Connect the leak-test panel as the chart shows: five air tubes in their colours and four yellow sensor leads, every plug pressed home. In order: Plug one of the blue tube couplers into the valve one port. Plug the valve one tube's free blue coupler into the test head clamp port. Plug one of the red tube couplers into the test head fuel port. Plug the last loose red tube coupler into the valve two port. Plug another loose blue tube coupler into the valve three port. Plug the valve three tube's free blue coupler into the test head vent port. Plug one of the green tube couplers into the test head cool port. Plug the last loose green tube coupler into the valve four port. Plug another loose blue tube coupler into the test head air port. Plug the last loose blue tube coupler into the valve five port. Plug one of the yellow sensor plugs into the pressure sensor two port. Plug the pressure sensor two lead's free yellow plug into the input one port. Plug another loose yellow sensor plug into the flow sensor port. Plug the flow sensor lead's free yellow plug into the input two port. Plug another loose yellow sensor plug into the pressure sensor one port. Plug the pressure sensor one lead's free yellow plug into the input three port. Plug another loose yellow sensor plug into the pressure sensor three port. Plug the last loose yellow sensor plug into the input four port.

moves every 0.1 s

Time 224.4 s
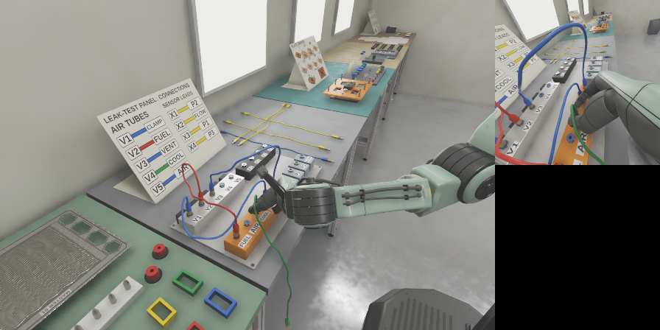C533 R505621387438572531552508585013t520534649i520579650m508553585r487548579e610582363

Ri500500499
Rt500497500i500499500m500500503
hold
Rt499500500m500500502
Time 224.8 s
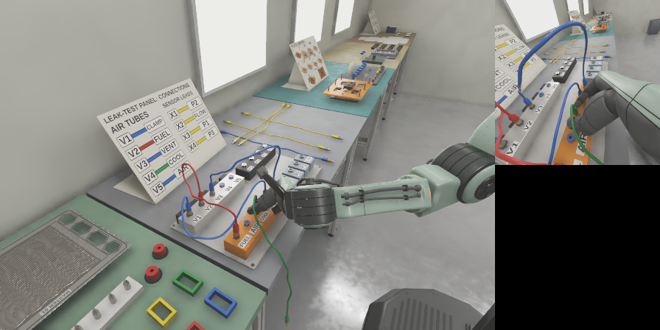C533 R505622387438572531552508585015t521531649i521578650m508553589r487548580e610582363

hold
R502497499t499501500
R507489496t499502500
R512481493
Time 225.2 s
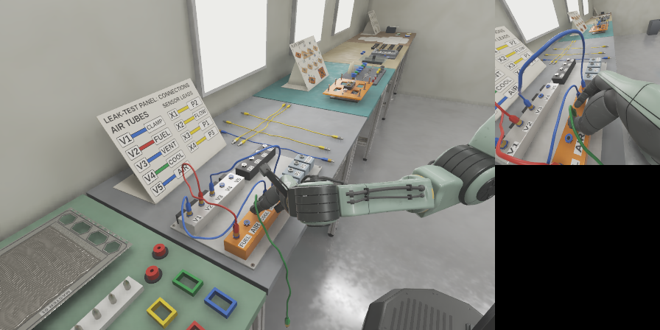C533 R507618385438572531552508585013t519533649i521578650m508553589r487548580e611583363

R516474491501499500500
R519468492502497502500t500497500i499503500
R518462493505492505500
R517458493507489506500
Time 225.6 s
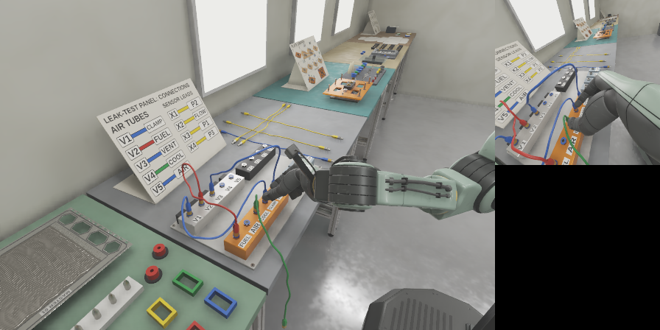C533 R514605382434569529546506589016t519532649i520580650m508553589r487548580e619588363

R518457492508487507500
R521463488507486507500
R529480481504486503500
R536498474501487499500
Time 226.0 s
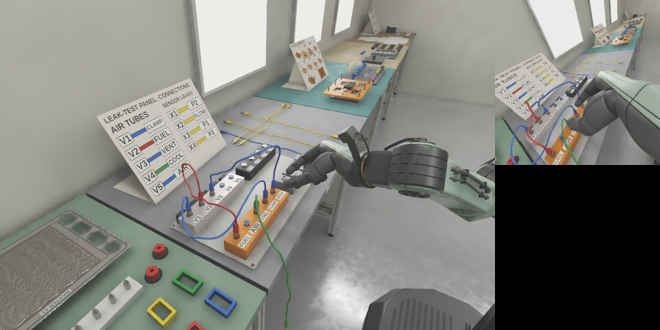C533 R526590373424562517523501597017t519531649i520581650m508553589r487548580e633595364

R537511472500488496500
R536518472500489494500
R535524473499489493500
R530530476499488492500
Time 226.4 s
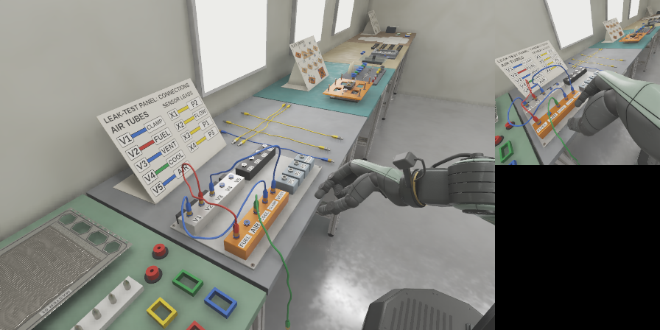C533 R540597362427568506509501600017t519531649i520581650m508553589r487548580e648600367

R521539483500487492500
R512547490500486493500
R504551497501486493500
R500552501501487493500
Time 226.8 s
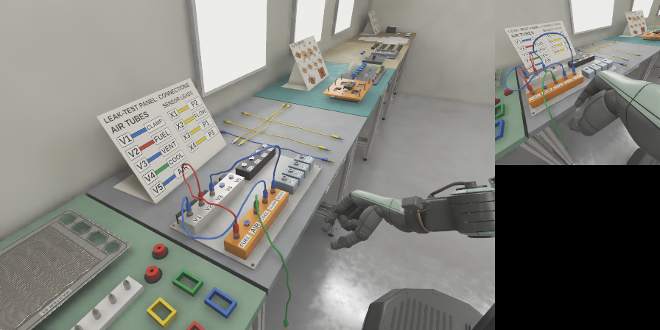C533 R546617356435576492488500599017t519531649i520581650m508553589r487548580e660603374

R499552502501487493500
R498551501501487494500
R498552501501487494500
R499552502502488494500
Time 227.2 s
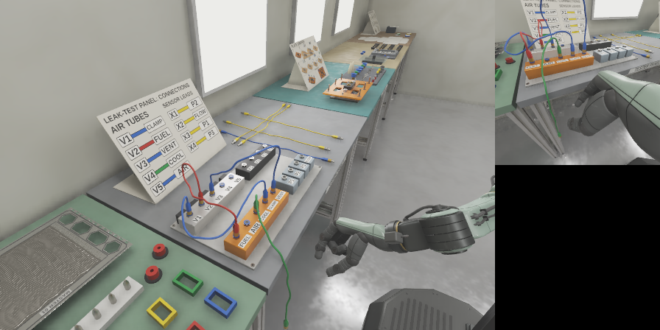C533 R545640356446582482469501595017t519531649i520581650m508553589r487548580e666603378

R498551503502488495500
R496551504502487495500
R494551506501487496500
R491550508500488497500
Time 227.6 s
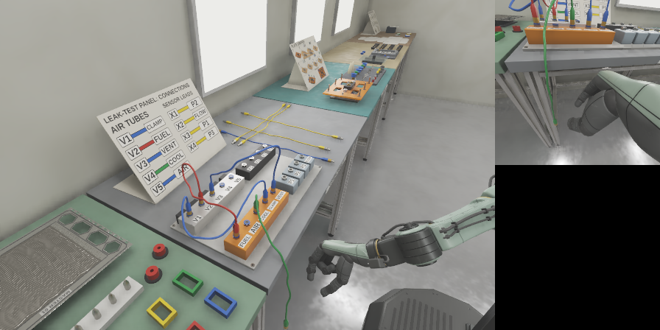C533 R544663357456586474451501587017t519531649i520581650m508553589r487548580e666603379

R489550510500489498500
R487549512500489499500
R488546512499489499500
R489539511499491500500
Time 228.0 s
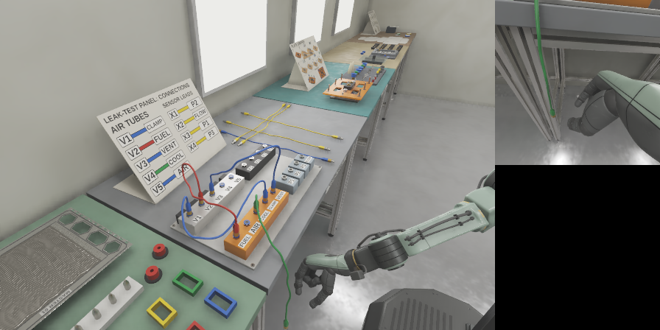C533 R539687362465587466435504576017t519531649i520581650m508553589r487548580e659603377

R493528508500494500500
R496516505500497500500
R498506503500499500500
R500502501
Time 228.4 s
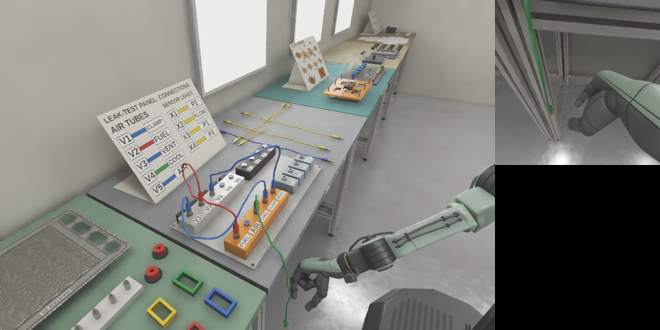C533 R537693363466587464432504573017t519531649i520581650m508553589r487548580e654602377

hold
hold
hold
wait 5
R488501492501492499500
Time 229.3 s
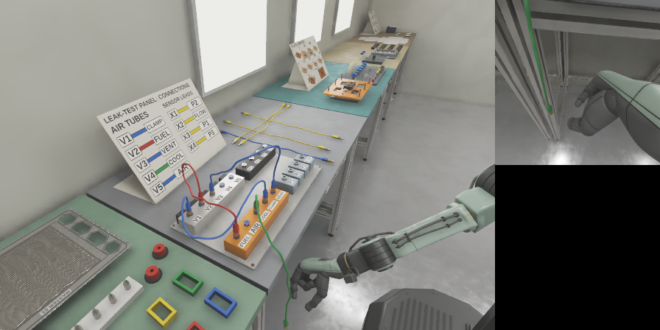C533 R537694363467587464431504572017t519531649i520581650m508553589r487548580e653602377

R476503483502485498500
R473506479502486498500
R478512478502490499500
R485514481501494500500
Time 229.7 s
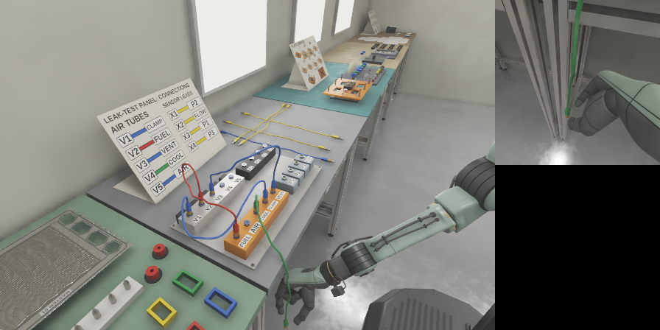C533 R527697355476589461419504559017t519531649i520581650m508553589r487548580e638598374

R491514486
R496509492
hold
hold
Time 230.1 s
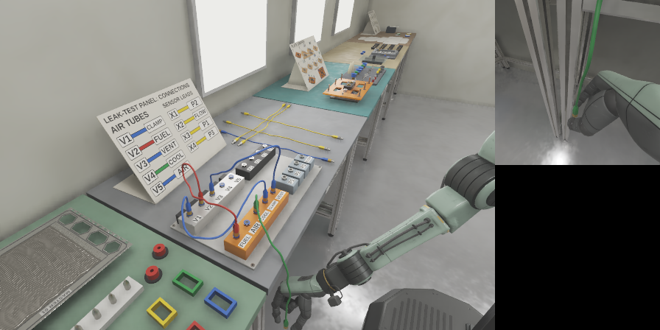C533 R524701351476589461418504557017t519531649i520581650m508553589r487548580e628594372

Rt500502500i500497500
Rt501506500i501494500
Ri501494500
Rt500505500i501494500
